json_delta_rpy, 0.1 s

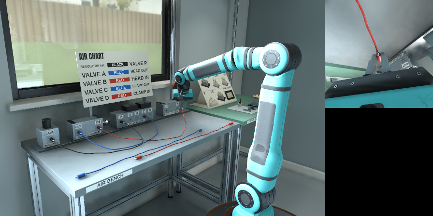R 608 -172 107, 26 -32 -91, 77 64 -1, 13. Camera -278 1014 483, 64 -73 -25, -75 -66 1

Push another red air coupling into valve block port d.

{"arm": {"position": {"x": 10.6, "y": 10.7, "z": -0.4}, "rotation": {"roll": 0.0, "pitch": 0.1, "yaw": 4.3}, "grip": 0.00}}
